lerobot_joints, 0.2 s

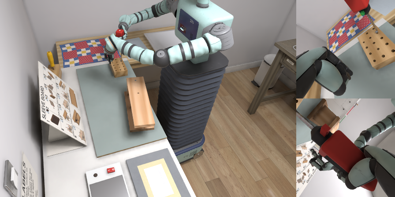R joints -7 58 -3 116 -50 45 -1, 413 -260 1108, 92 38 -6, -38 92 7, 6, tips 16 33 100, 18 54 102, 4 49 101. L joints 74 3 -57 52 95 -75 -3, 494 -149 1021, -1 10 -99, -19 98 10, 0, tips 18 -37 68, 14 -40 105, 5 -37 62. Torso joints 370. Base. Camera 809 977 1867, -33 -63 -70, -90 42 5
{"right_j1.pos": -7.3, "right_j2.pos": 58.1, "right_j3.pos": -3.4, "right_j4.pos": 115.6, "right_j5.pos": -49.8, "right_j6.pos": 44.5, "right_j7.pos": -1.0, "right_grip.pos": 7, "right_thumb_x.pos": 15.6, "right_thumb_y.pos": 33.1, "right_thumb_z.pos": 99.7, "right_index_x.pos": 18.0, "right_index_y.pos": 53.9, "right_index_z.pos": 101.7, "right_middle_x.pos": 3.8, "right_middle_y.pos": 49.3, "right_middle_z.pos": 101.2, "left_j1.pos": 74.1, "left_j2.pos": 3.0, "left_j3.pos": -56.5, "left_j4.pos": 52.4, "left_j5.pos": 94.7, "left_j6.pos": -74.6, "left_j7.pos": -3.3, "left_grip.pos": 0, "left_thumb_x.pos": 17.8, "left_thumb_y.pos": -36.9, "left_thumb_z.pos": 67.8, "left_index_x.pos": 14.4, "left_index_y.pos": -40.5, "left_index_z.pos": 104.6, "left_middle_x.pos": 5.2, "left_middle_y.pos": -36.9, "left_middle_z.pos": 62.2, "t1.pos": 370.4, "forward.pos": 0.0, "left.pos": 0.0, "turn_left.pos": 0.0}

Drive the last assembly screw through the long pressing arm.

{"right_j1.pos": -7.2, "right_j2.pos": 58.0, "right_j3.pos": -3.3, "right_j4.pos": 115.4, "right_j5.pos": -49.8, "right_j6.pos": 44.8, "right_j7.pos": -1.5, "right_grip.pos": 0, "right_thumb_x.pos": 18.9, "right_thumb_y.pos": 60.1, "right_thumb_z.pos": 82.7, "right_index_x.pos": 16.9, "right_index_y.pos": 35.7, "right_index_z.pos": 96.0, "right_middle_x.pos": 3.8, "right_middle_y.pos": 48.1, "right_middle_z.pos": 100.8, "left_j1.pos": 74.1, "left_j2.pos": 3.0, "left_j3.pos": -56.6, "left_j4.pos": 52.4, "left_j5.pos": 94.7, "left_j6.pos": -74.6, "left_j7.pos": -3.3, "left_grip.pos": 0, "left_thumb_x.pos": 17.7, "left_thumb_y.pos": -37.0, "left_thumb_z.pos": 67.8, "left_index_x.pos": 14.1, "left_index_y.pos": -40.3, "left_index_z.pos": 105.2, "left_middle_x.pos": 5.2, "left_middle_y.pos": -36.9, "left_middle_z.pos": 62.1, "t1.pos": 370.4, "forward.pos": 0.0, "left.pos": 0.0, "turn_left.pos": 0.0}
